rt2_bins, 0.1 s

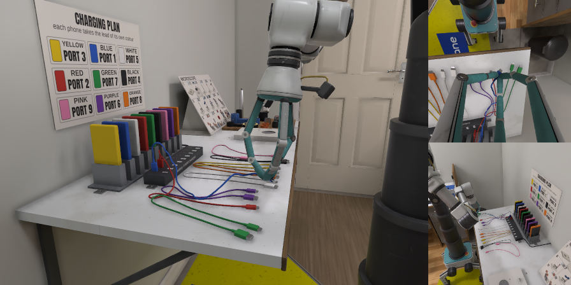R 275 44 88, 10 14 -98, 56 81 17, 1, tips 0 -10 198, 3 4 199, -4 4 199. Base. Camera 214 562 286, 30 -92 -25, -95 -30 -2

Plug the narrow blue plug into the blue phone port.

0 124 130 129 128 128 143 220 128 128 128 128 128 128 128 128 128 128 128 128
